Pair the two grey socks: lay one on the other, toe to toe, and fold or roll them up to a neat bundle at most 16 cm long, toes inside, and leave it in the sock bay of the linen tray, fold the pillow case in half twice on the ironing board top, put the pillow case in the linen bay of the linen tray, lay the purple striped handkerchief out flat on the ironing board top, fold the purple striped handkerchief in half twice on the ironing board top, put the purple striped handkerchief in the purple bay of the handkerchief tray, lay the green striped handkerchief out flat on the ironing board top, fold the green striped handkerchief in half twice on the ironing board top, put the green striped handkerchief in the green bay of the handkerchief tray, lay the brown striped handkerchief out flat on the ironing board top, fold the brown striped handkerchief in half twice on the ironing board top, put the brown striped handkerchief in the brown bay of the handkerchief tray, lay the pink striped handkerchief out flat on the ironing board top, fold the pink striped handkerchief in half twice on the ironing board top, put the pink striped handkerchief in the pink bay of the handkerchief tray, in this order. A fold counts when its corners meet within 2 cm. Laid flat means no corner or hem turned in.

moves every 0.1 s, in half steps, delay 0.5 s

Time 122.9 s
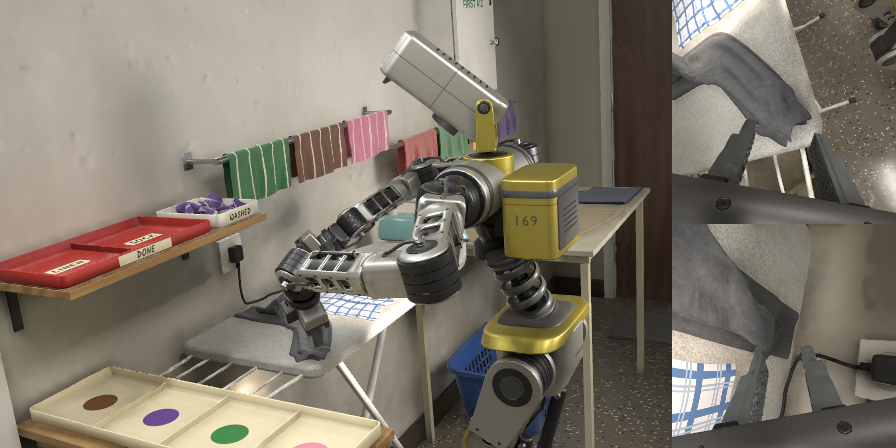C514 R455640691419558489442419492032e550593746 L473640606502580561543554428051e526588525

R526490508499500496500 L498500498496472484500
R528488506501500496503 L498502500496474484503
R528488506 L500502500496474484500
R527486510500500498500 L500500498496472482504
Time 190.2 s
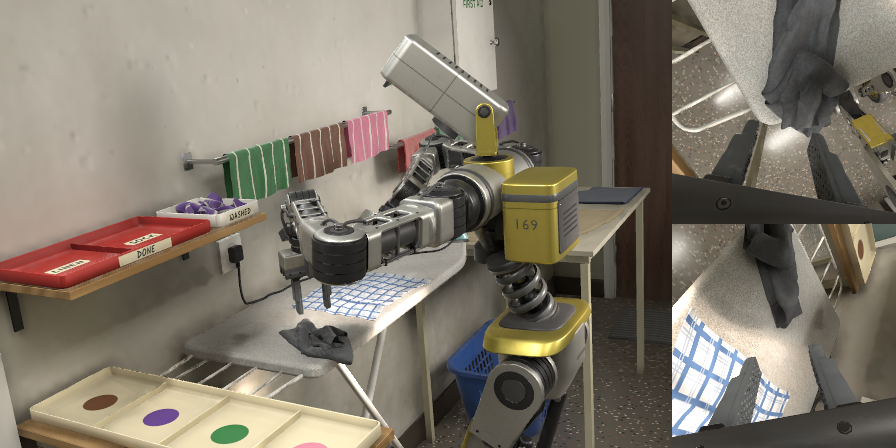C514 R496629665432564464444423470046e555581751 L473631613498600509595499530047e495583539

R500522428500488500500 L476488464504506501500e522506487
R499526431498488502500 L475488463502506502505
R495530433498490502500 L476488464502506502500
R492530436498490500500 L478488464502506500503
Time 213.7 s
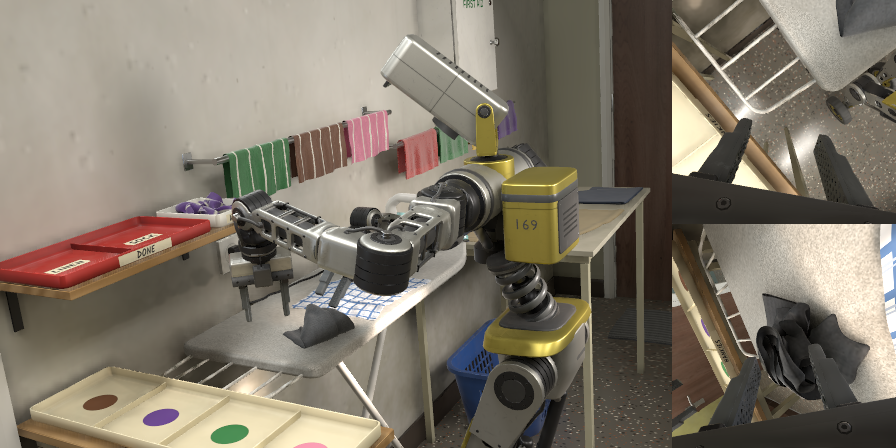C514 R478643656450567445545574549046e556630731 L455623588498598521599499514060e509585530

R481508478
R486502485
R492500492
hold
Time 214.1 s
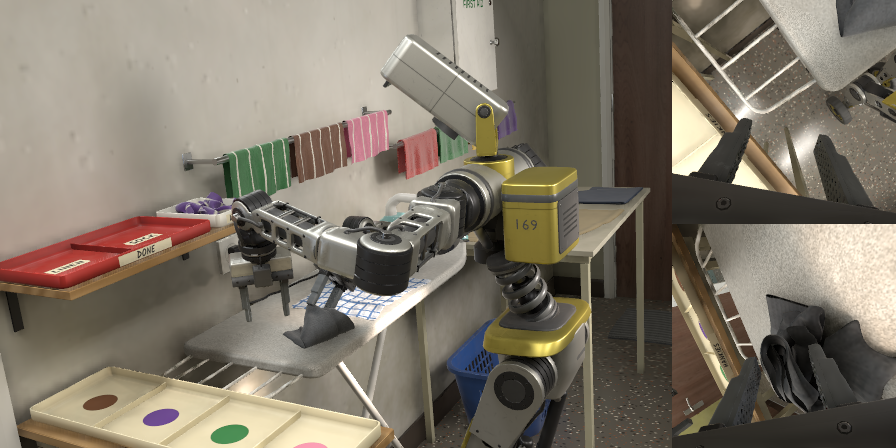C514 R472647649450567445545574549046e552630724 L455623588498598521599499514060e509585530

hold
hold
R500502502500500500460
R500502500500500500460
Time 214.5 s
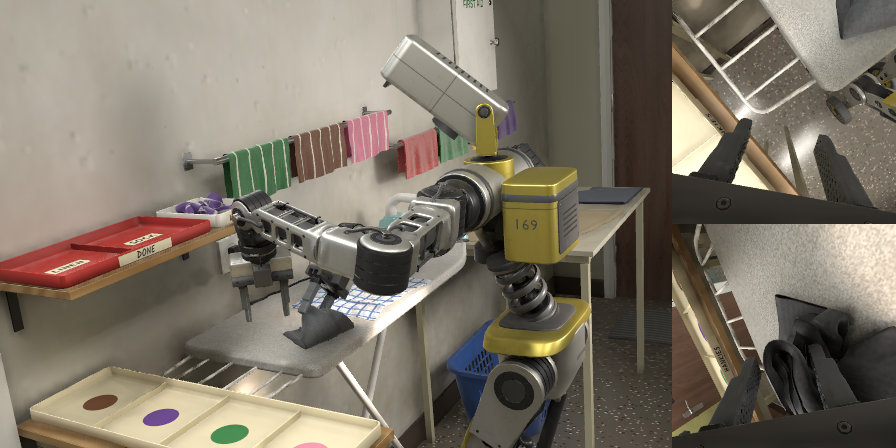C514 R469648645450567445545574549046e549630721 L455623588498598521599499514060e509585530

R502500500500500500460
R502500500500500500493
R500500500
hold
hold
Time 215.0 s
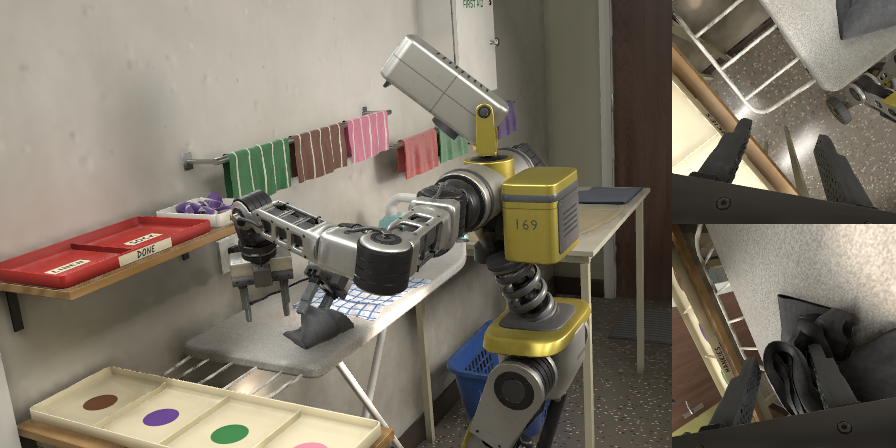C514 R469648645450567445545574549028e549630721 L455623588498598521599499514060e509585530

hold
R500500498503496505500
R499500496507490513500
R501498494510486518500
R502494489513484522500
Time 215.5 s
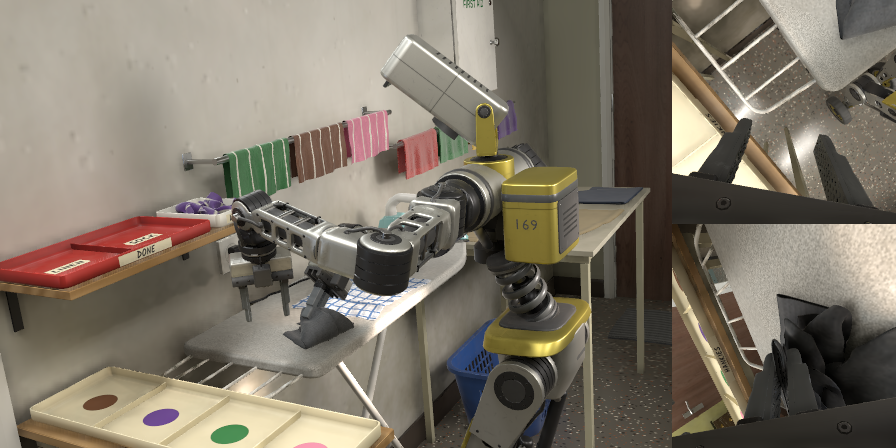C514 R469648645450567445545574549008e549630721 L455623588498598521599499514060e509585530

R504490489516484525500
R504488489514484526500
R505486493514484524500
R505484495514484524500
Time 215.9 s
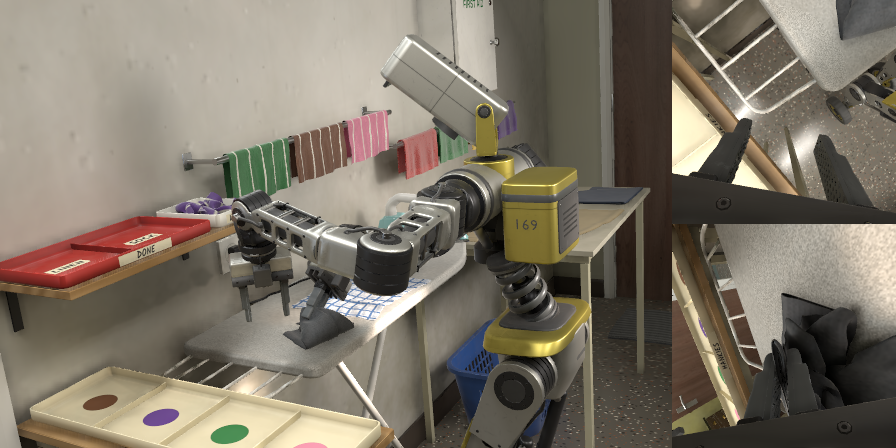C514 R469648644448565445536575555008e549630721 L455623588498598521599499514060e509585530

R505482493514482526500
R505478493516482525500
R505476495515484523500e493480516
R503474495514484524500
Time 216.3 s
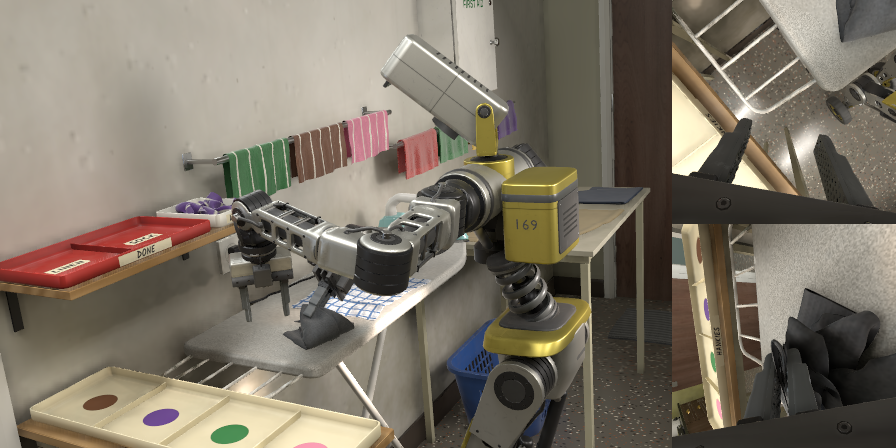C514 R469645642443561445514573567008e549629723 L455623588498598521599499514060e509585530

R503474497514482526500
R507474496514482526500
R507470496514484524500
R507468496514484524500
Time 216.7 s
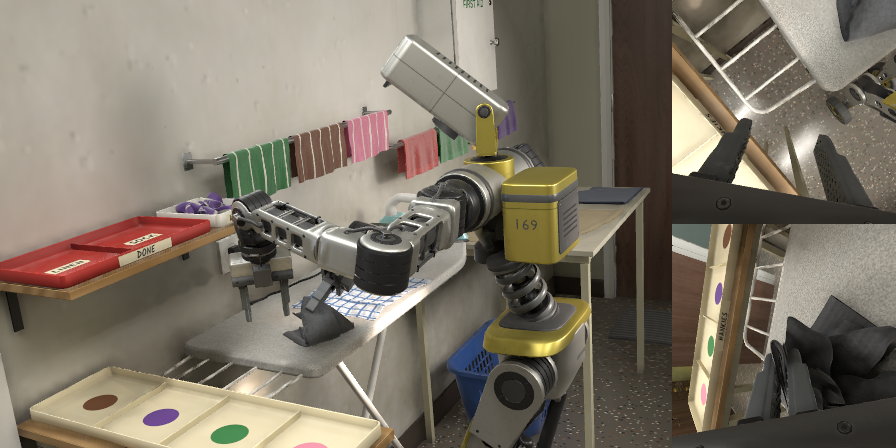C514 R470641640439556444492565575008e549626726 L455623588498598521599499514060e509585530

R507466496514484526500
R507462496514486526500
R508450498514488528500
R508436500512490528500e491468516
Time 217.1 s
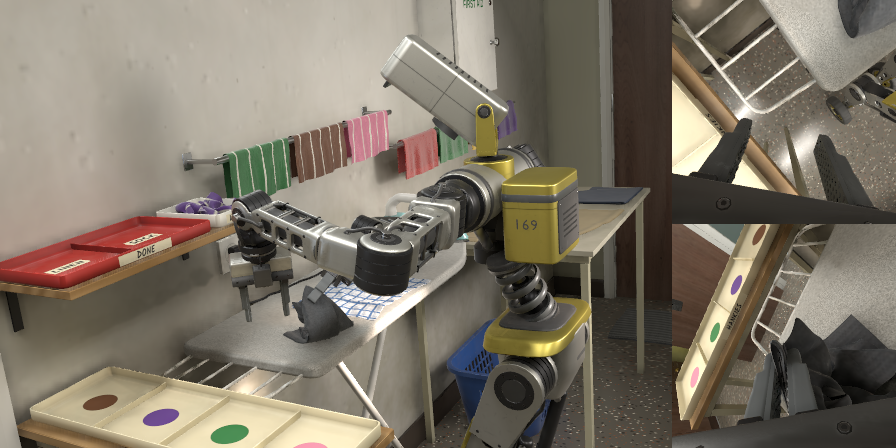C514 R472635640436550442470554579008e548622729 L455623588498598521599499514060e509585530

R509430502512492526500
R509428504511494522500
R507428505509494521500
R507428505509494521500e493458514
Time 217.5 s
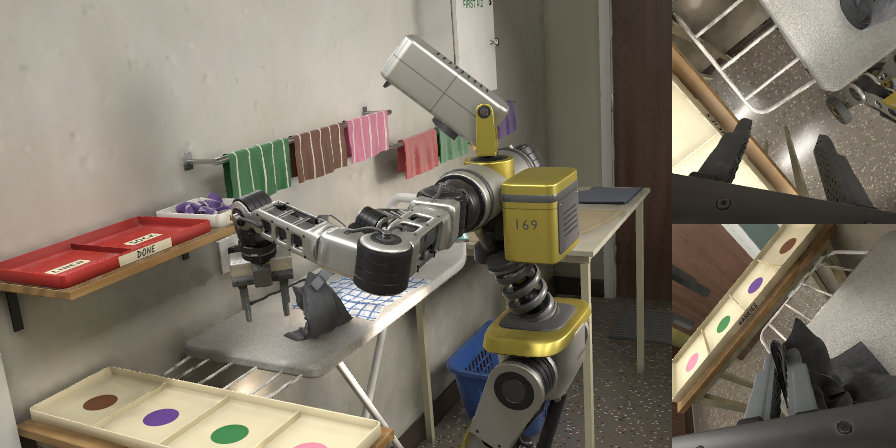C514 R473626639433544440453537580008e547618732 L455623588498598521599499514060e509585530

R507430503508494519500
R507432503508494519500
R507430505508494519500
R505432505508496517500e496454511
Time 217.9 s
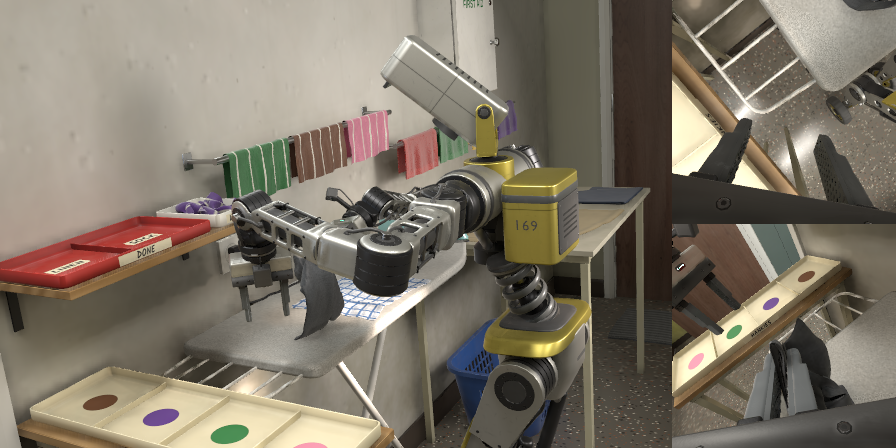C514 R475610640429536440443521580008e545610735 L455623588498598521599499514060e509586530

R505446505505496513500
R505464505504496509500
R503482503501498506500
hold
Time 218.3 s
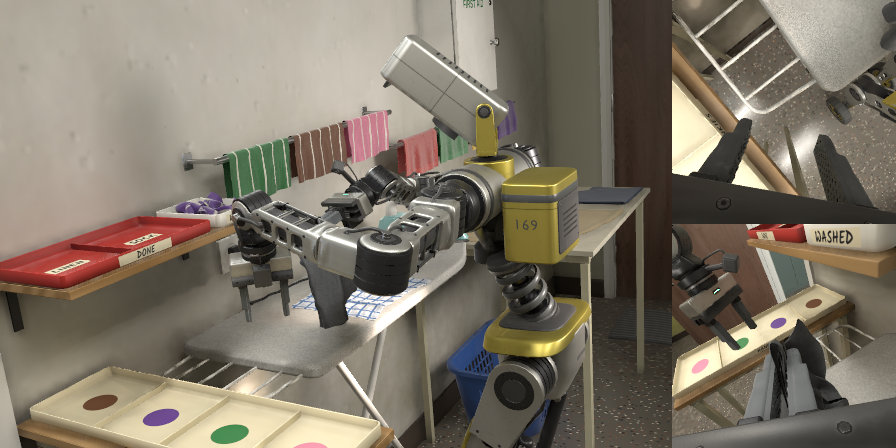C514 R477594641427530439438507578008e544601737 L455623588498598521599499514060e509585530

hold
hold
hold
hold
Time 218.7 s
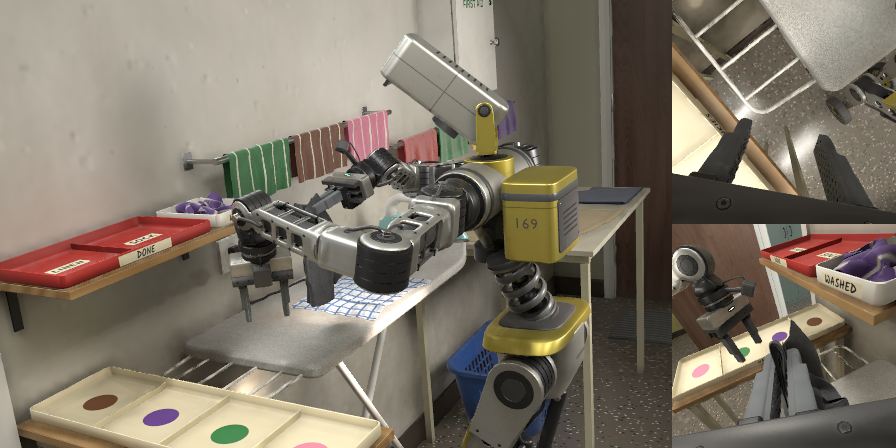C514 R478585642426526438436500577008e544595739 L455623588498598521599499514060e509585530

hold
hold
hold
hold
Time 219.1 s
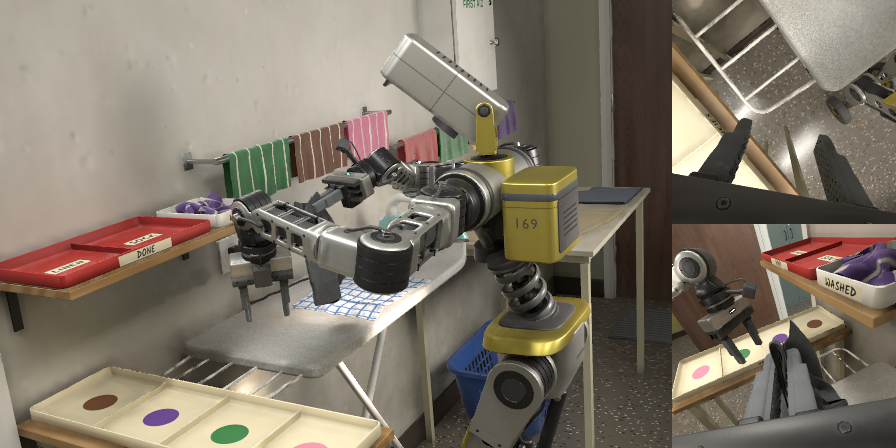C514 R478585642426526438436500577008e544595739 L455623588498598521599499514060e509585530

hold
hold
hold
hold
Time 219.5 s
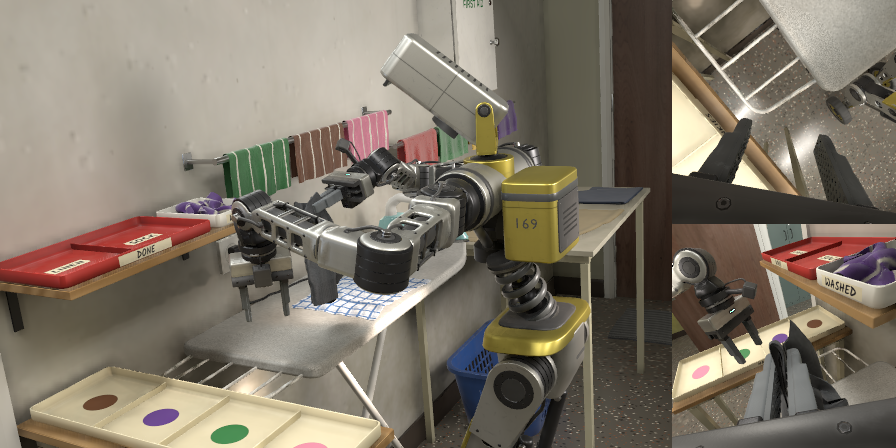C514 R478585642426526438436500577008e544595739 L455623588498598521599499514060e509585530

hold
hold
hold
hold
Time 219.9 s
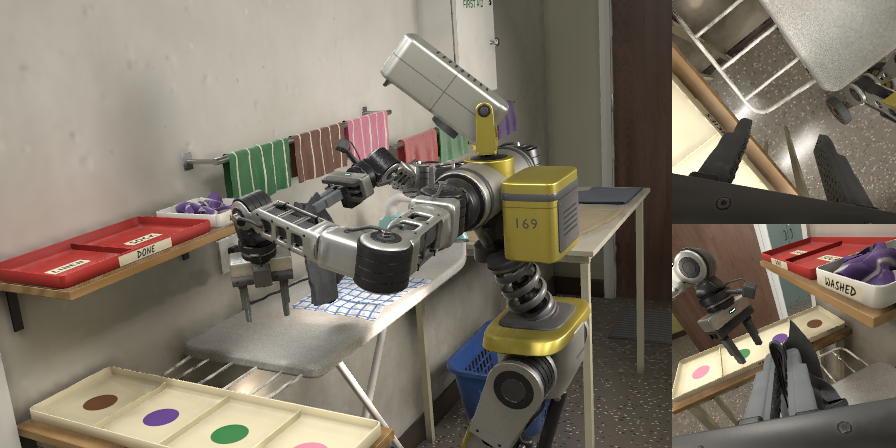C514 R478586642426526438436500577008e544595739 L455623588498598521599499514060e509585530

hold
hold
hold
R500496498 L503498505506504499500
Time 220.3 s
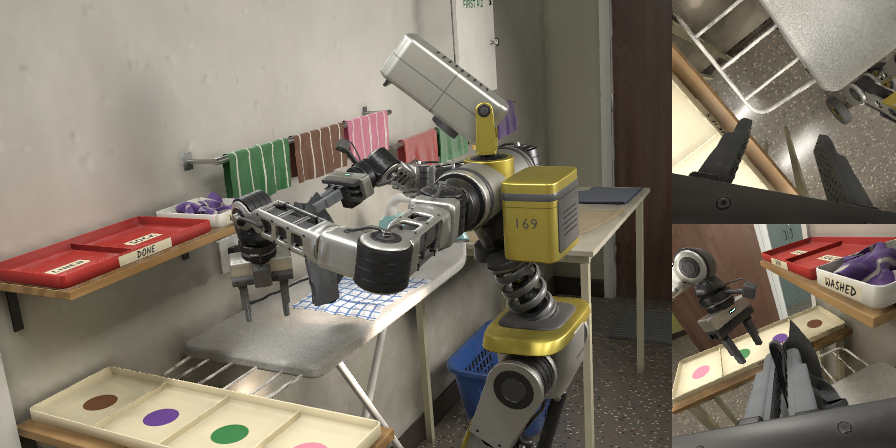C514 R478586642426526438436500577008e544595739 L455623588498598521599499514060e509585530

R502490498502498500500 L508498510514508497505
R504484499502496500500 L511496514522510497500
R506482501 L515494519528512496500
R506482501500496500500 L513494522530514495500
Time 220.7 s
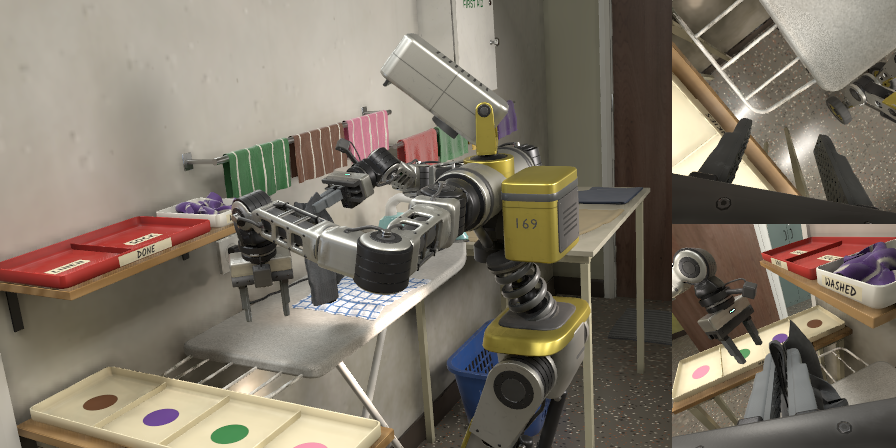C514 R478586642426526438436500577008e544595739 L455623588498598521599499514060e509585530

R506482499 L513494520532514495500
R504482499500496502500 L515494519532514495500
R503482497500494502500 L515494521530514495500
R503484497 L515494521530514495500
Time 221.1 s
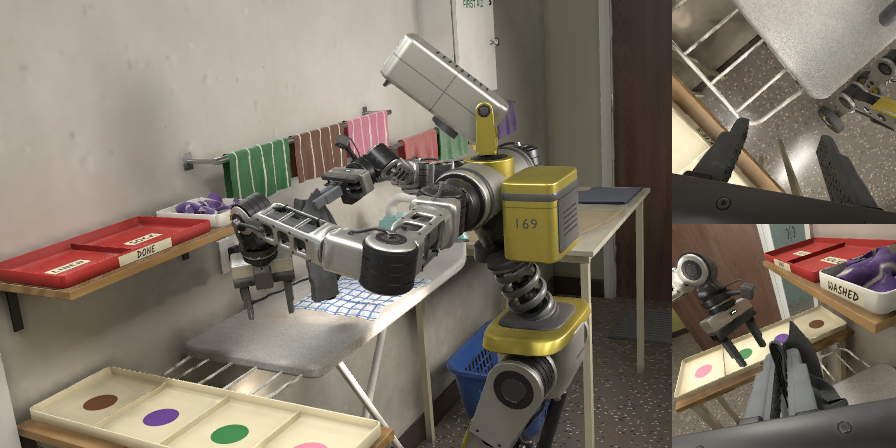C514 R478583641427526437435500576008e544593739 L457622591503594535600495506065e512585529

R504484499500496500500 L515496519530514495504e504512499
R503484497500496500500e503480503 L513496520530514495500
R504482499500496500500 L513494520529514493500e500508500
R506482499500496500500 L515494519529514493500
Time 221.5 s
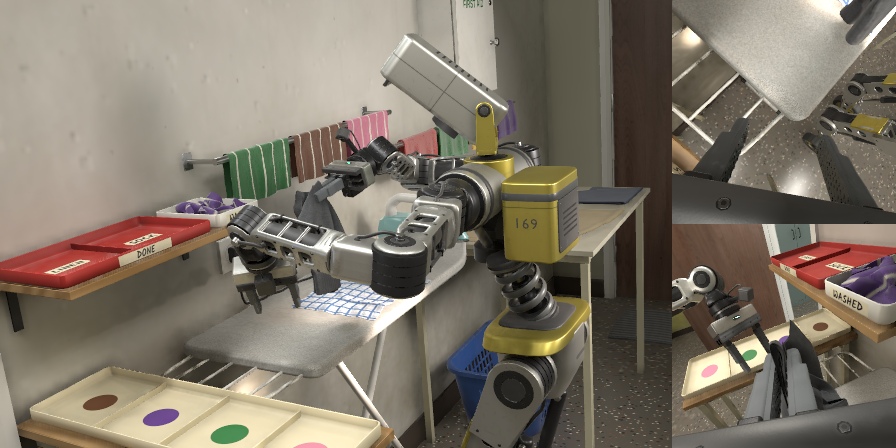C514 R480579641429526434432500573008e544590740 L460621596511583555599491493065e515586528

R503484497500496500500 L515496519530514495500
R503482497500494502500 L515492521530514495500
R504486499 L517492523530514495500
R502484502500496500500 L515494521530514495500
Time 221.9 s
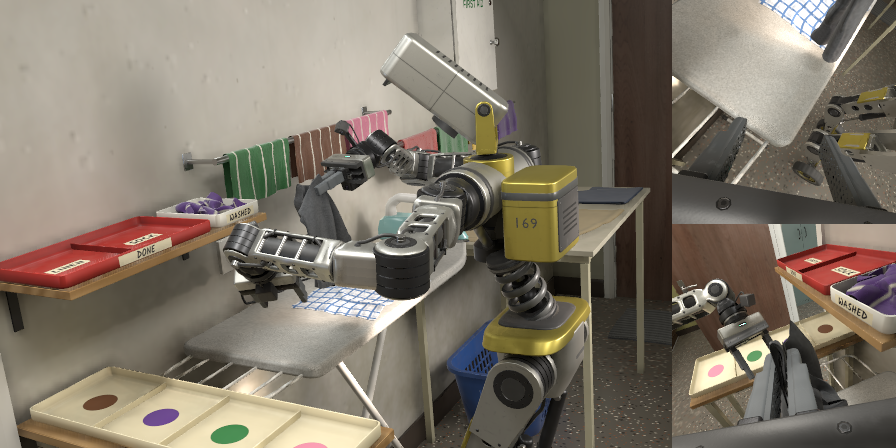C514 R480575641431526432430500571008e544586740 L463620600521567571598490480069e516587528

R504484499500496500500 L515496519530514495500
R506484499500496500500 L515496521530514495500
R508484498500496500500e503482503 L515494521529514493500
R504486501500496500500 L512496516523510495500e481502508
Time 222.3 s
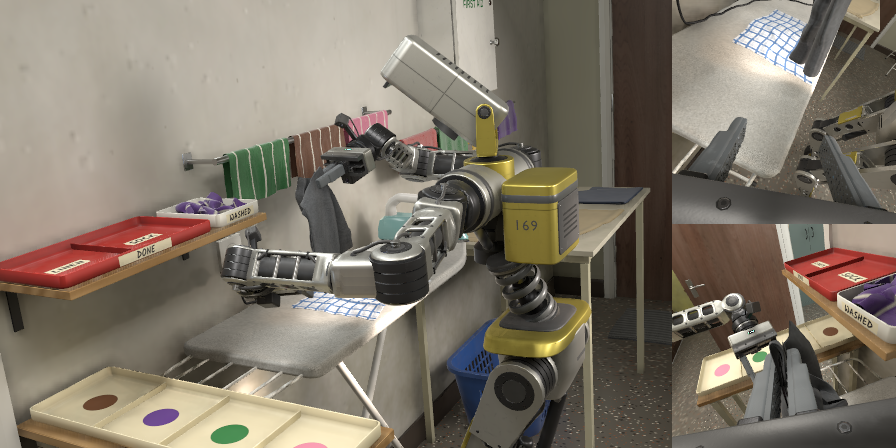C514 R481571640433526430428500569008e544584740 L467618605532549581594493468069e514589528

R502492500 L506498509514506499500
L503498503508504498500
hold
R500500502
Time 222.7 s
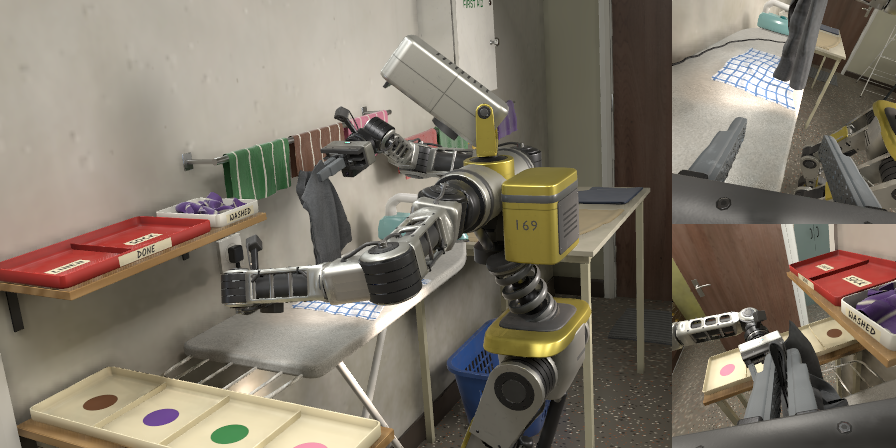C514 R482568640435526429426500567008e544581741 L470617610543528586590498456069e510588530

hold
R500500500
hold
hold
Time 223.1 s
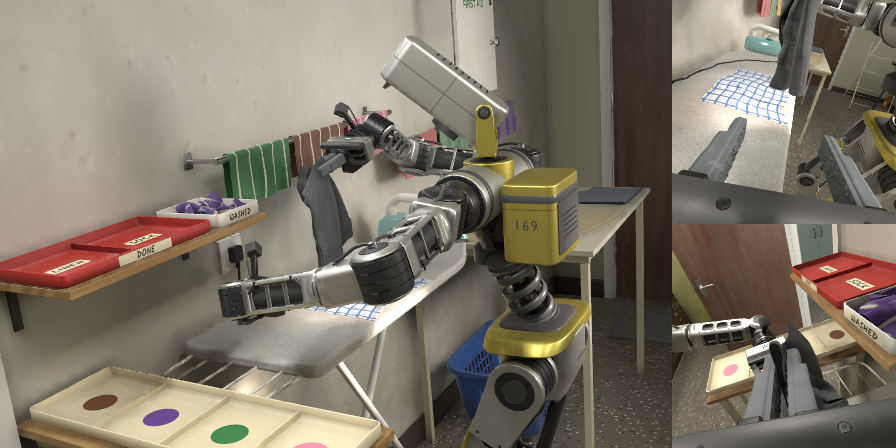C514 R483566640436526428425500567008e544580741 L471617611546520587589500453069e508589531

hold
hold
hold
hold
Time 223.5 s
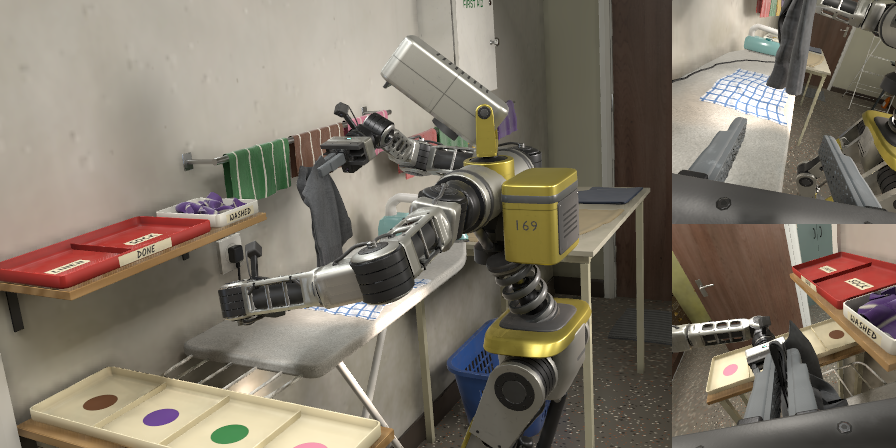C514 R483566640436526428425500567008e544581741 L471617611546521587589500453069e508589531

hold
hold
hold
L499494506497506503504
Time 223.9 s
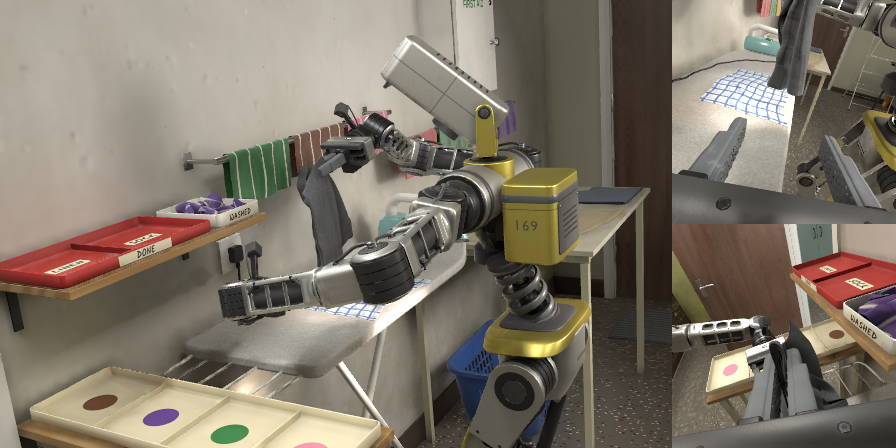C514 R483566640436526428425500567008e544581741 L471617611546521587589500453069e508589531

L500486516493512506510
L500480529491516506500
L506480536489520507506
L513482540489522507500
L520488543489520507500
L524496544493516506500
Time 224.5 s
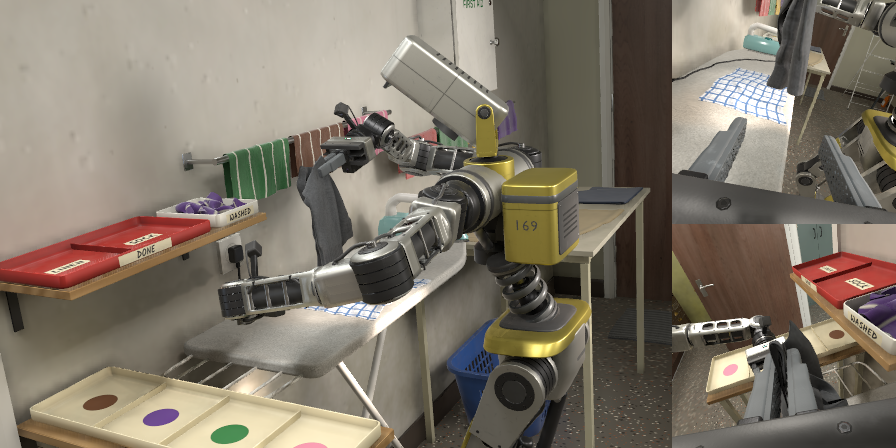C514 R483566640436526428425500567008e544581741 L471616612548523585587500451079e506588532

L526502541498512502500
L530506540500510500500
L534506542500508500500
L534506542500506500500
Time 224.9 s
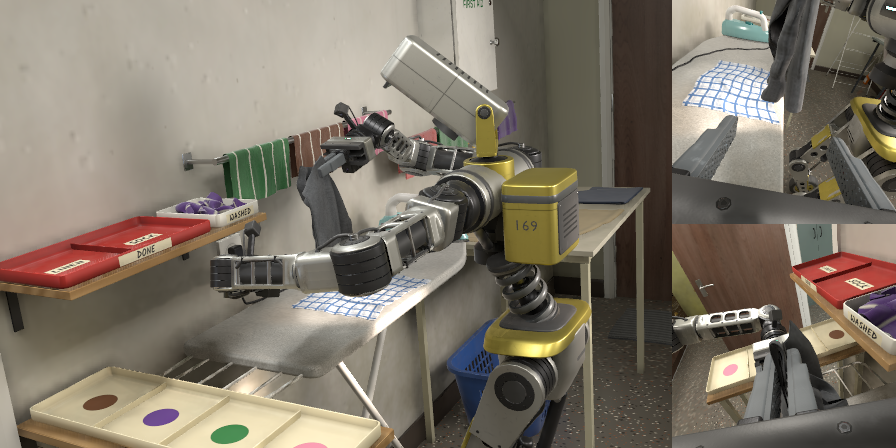C514 R483566640436526428425500567008e544581741 L473612620559532574578500438085e497586537

L533508538500506500500
L525508529500506500500
L515506521
L507502511
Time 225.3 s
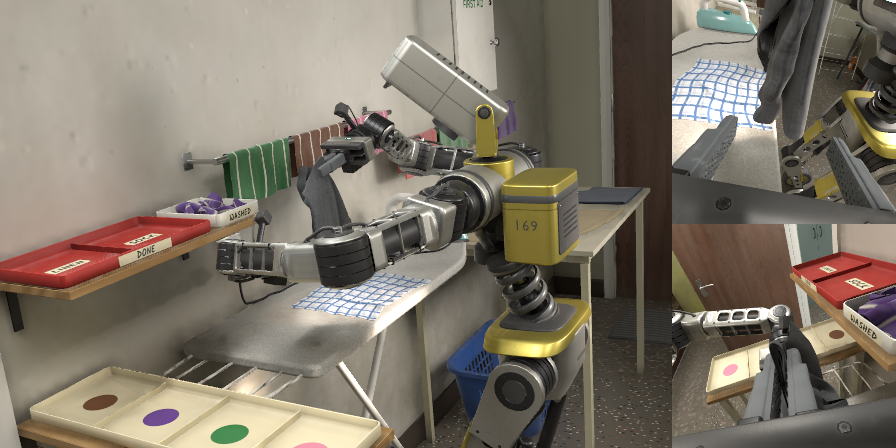C514 R483566640436526428425500567008e544581741 L479612629565534568572500431085e493584541

L502500502
hold
hold
L503500505500500500503e497492503
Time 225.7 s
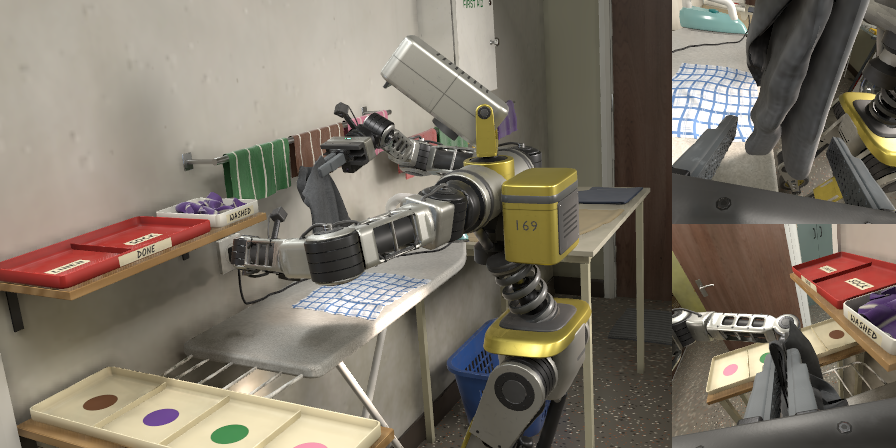C514 R483566640436526428425500567008e544581741 L486614637568535565569500428085e489584543

L507500511500500500495
L509502514
L509502514
hold
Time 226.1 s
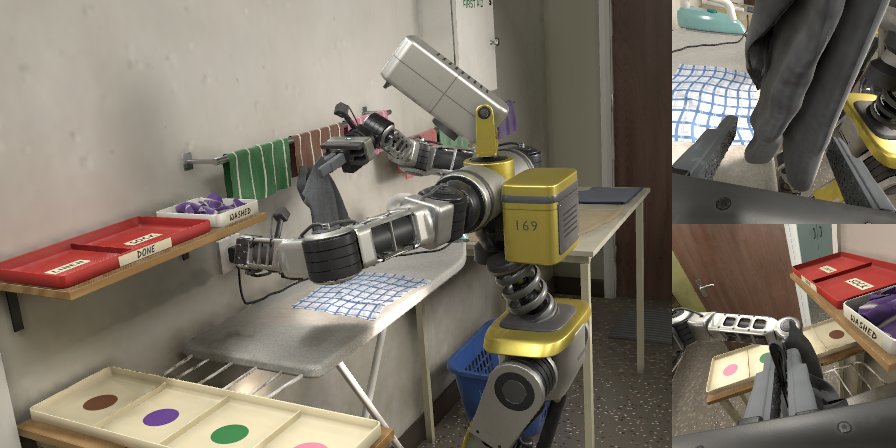C514 R483566640436526428425500567008e544581741 L486614638568534565569500428085e489584543

hold
L500500500
hold
hold
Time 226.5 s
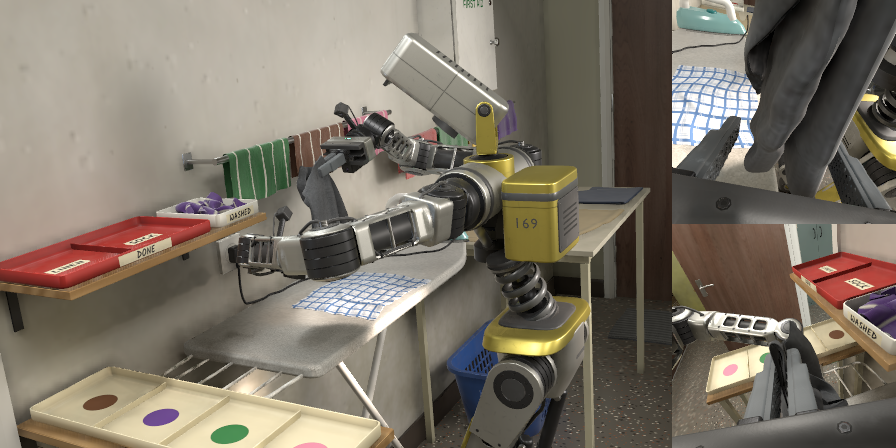C514 R483567640436526428425500567008e544580741 L488614640568534565569500428080e488583544

hold
L500500500500502500470
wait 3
L500500500500500500475
hold
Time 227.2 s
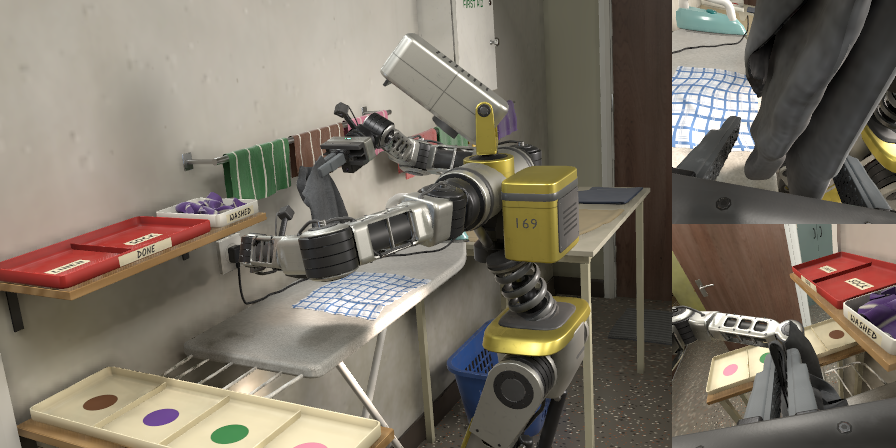C514 R483566640436526428425500567008e544580741 L488614641568534565569500428080e488583545

hold
hold
L500500500500500500475
hold
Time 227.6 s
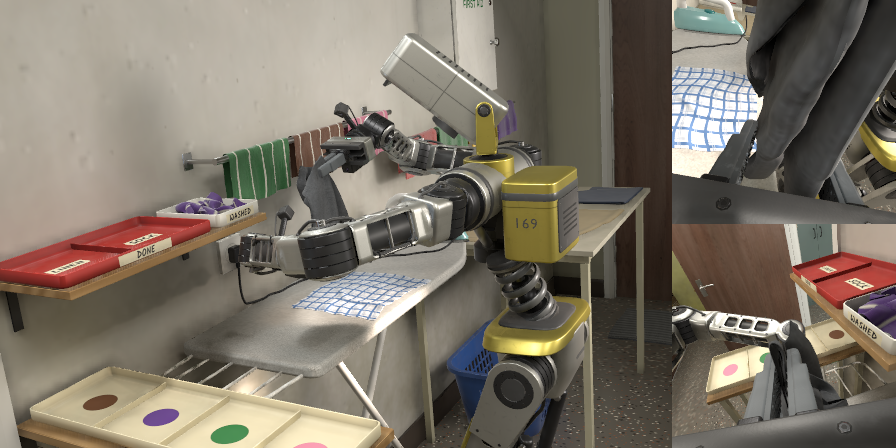C514 R483566640436526428425500567008e544580741 L488614641568534564568500427035e488583545

hold
hold
hold
hold
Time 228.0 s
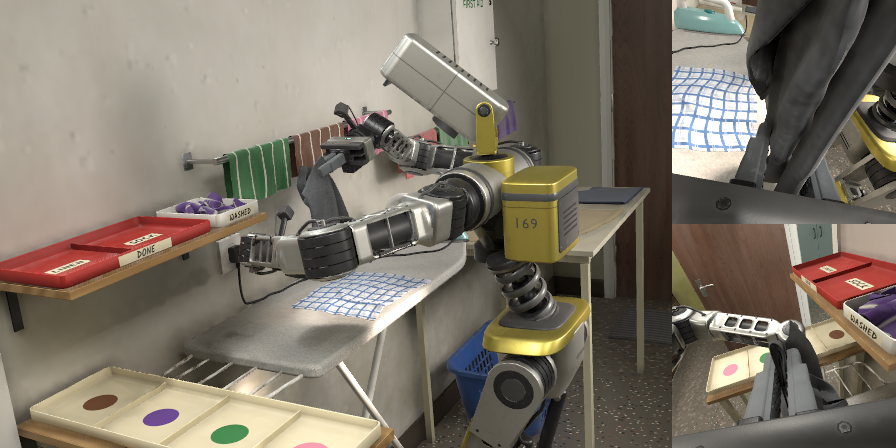C514 R483566640436526428425500567008e544580741 L488614641568534564568500427010e488583545

hold
hold
hold
hold
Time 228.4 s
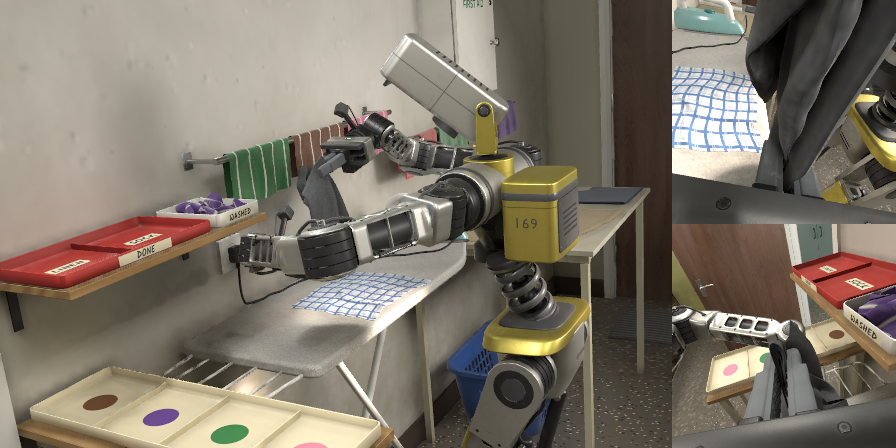C514 R483566640436526428425500567008e544580741 L488614641568534564568500427004e488583545

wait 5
Le503512497
hold
Le503516497
Re502492502
Le503514497
Re500494502
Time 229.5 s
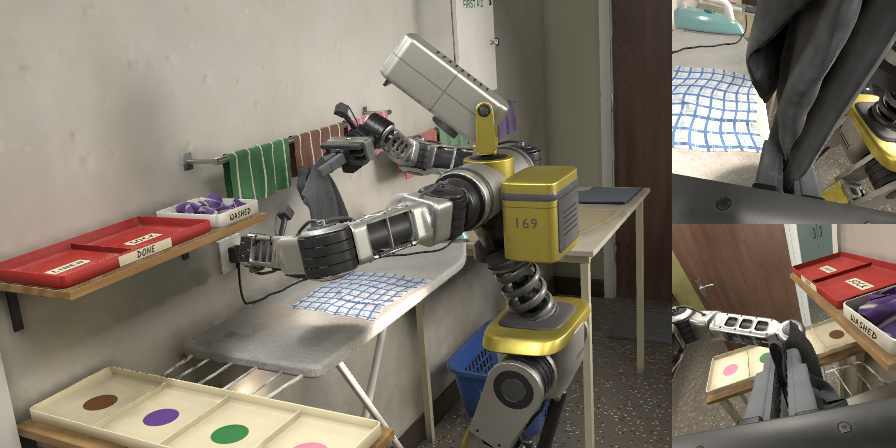C514 R483566640436526428425500567008e544581741 L488614641568535564568500427004e488583545

Le503520497
hold
hold
hold
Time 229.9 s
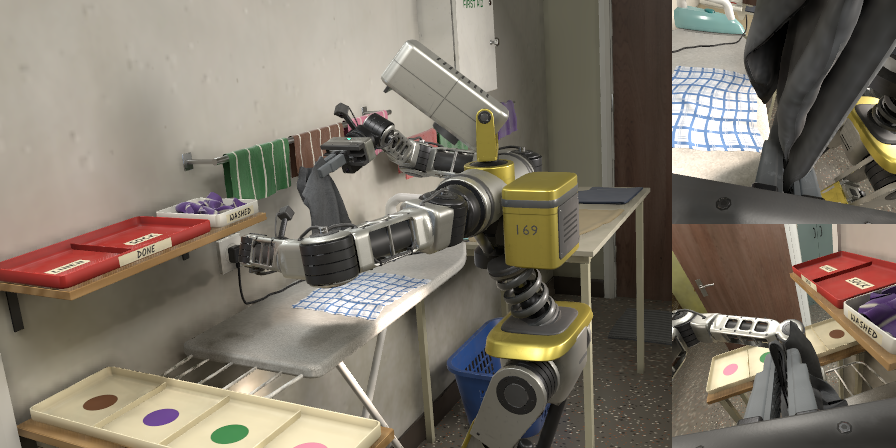C514 R482566640436526428425500567008e545580741 L488614641568534564568500427004e488586545

hold
hold
hold
hold
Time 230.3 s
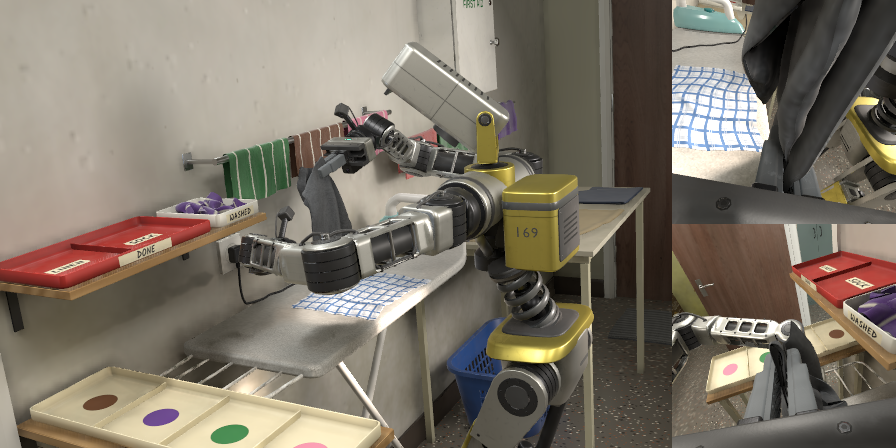C514 R482566640436526428425500567008e544581740 L488614641568534564569500427004e488588544

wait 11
R500502502 L501494494497498495500
R499504504 L503488487491496488500
R498506509 L502480483483494481500
R496508511 L501476477480494476500
R496510511 L503474475480494474500
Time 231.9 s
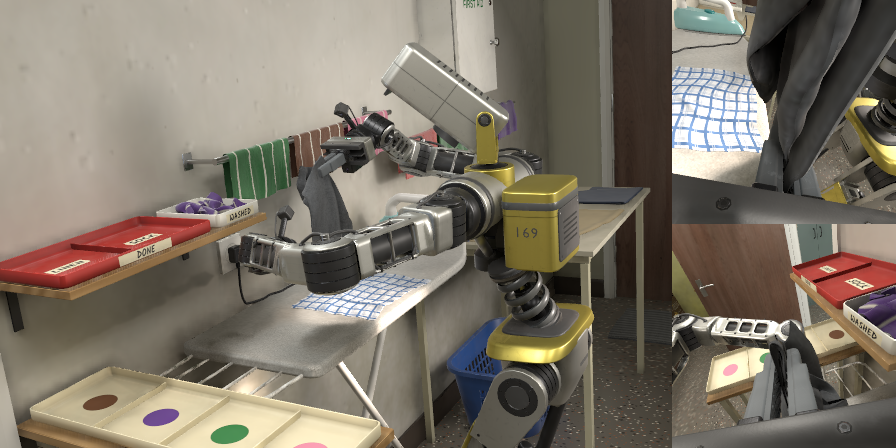C514 R483566640436526428425500567008e545581740 L488614641568534564568500427004e488588544

R496508511 L505474476478494474500
R498508511 L503476479478494474500
R498510509 L504476481480492474500
R497510505 L502476481480492474500
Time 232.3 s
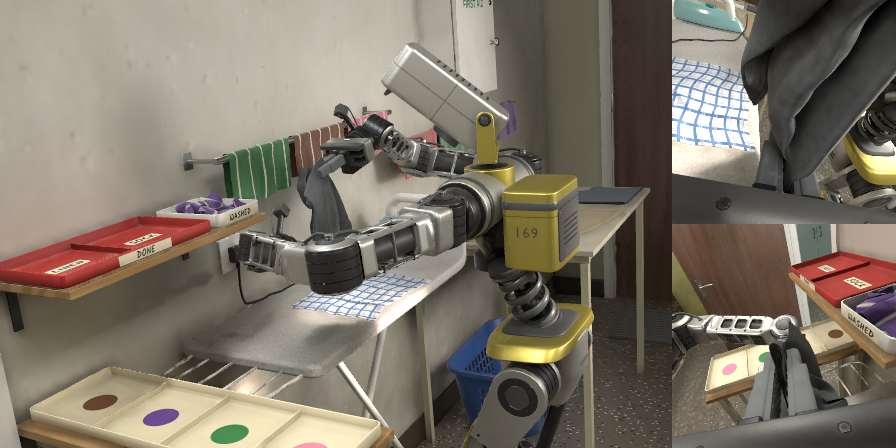C514 R482568642436526428425500567008e545582742 L489610637570532563570483431004e490588542

R497508505 L502476481480494476500
R497508507e506498507 L502474481480494476500e509504494
R497510507 L502474481478494474500e508604510
R497510507500498502500 L501472477472492467500e510656528
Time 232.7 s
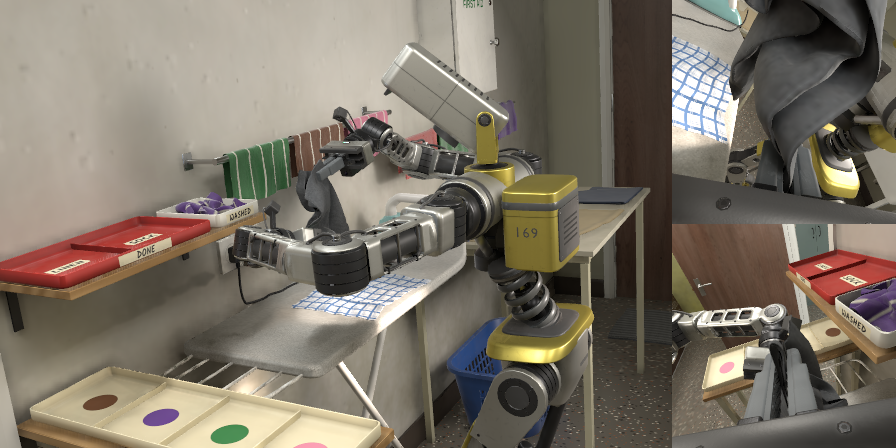C514 R481570644436526428425500567008e547584743 L489605632573528563568458440004e493588540

R497512507e503512503 L497474468468484458500
R497512505 L487476452464472449500e539652499
R497510505 L478466439461464443500e551632489
R499508504 L477460433456462442500e556608483
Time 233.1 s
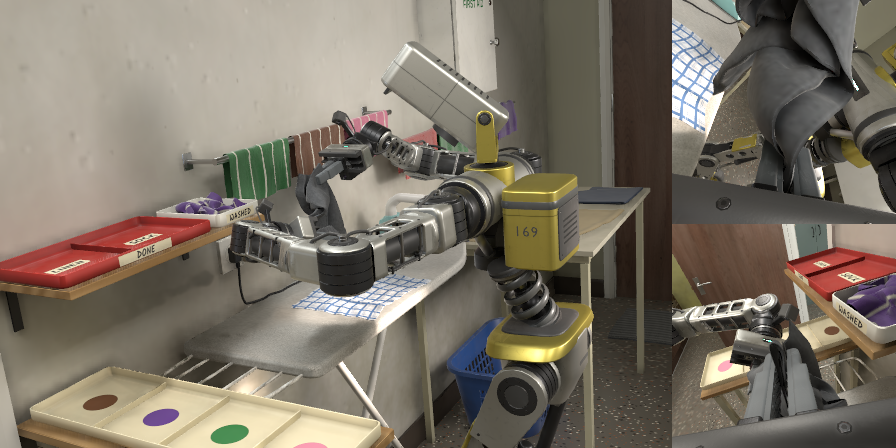C514 R481571645436526428425500567008e548584744 L490599630575527560563444446004e493587540

R501510504 L478460437454464443500e552584484
R500510502 L482462447457470446500e540560487
R500510502 L490466465463480455500e521534495
R500510502 L495470489475492469500e503512503
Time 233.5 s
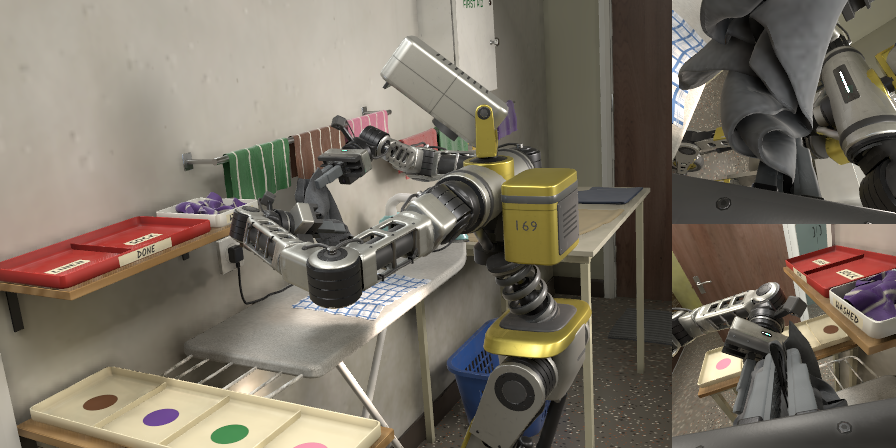C514 R480574647436526427425500566008e549586745 L492595631580525555554432451004e490596544

R498508502 L495470497480494476500e495502505
R500510502 L497470495480494474500e497502503
R502512500 L496470493480496474500e495502503
R500512500498500502500 L497470495480498474500e493502506
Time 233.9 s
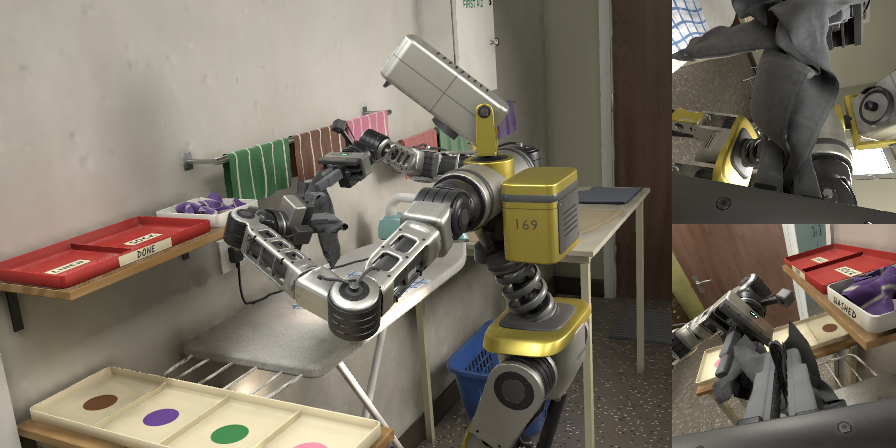C514 R480576647436526427425500566008e549587746 L489588622575515564533407482004e497608542

R500512498 L497470497481498471500e490510512
R502512498498500502500 L495470497481498471500e490518519
R503512495 L493470497482498473500e487520523
R503514495498498502500 L493470497480498474500e487518523
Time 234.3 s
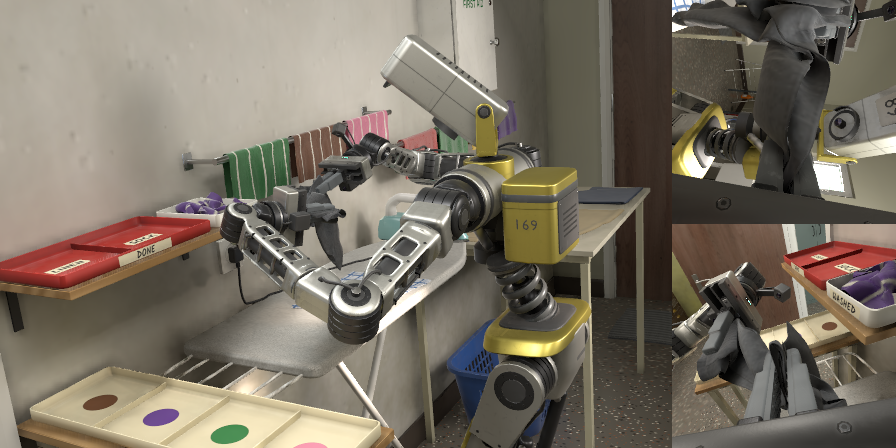C514 R480578648436525427425500566008e550589746 L489581621575510565515401499004e496608543

R503514493497498503500 L493470497479498472500e486518522
R503514495 L493468497481496471500e486514520
R503512493498500500500 L494468499481496471500e488510519
R503512493498500502500 L494468499482498473500e488506519
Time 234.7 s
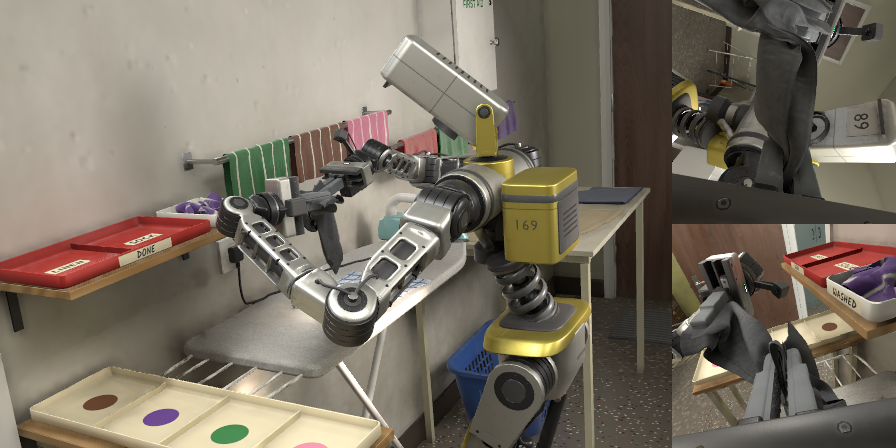C514 R480581647435523427425499566008e550592746 L488574620576504565494401513004e493611547

R505514493498500502500 L492470502480498474500e489504515
R505512495 L492472502479498472500e490502512
R505510495498500502500 L492472500481498471500e490500510
R503510495 L490470500482496473500e490498508
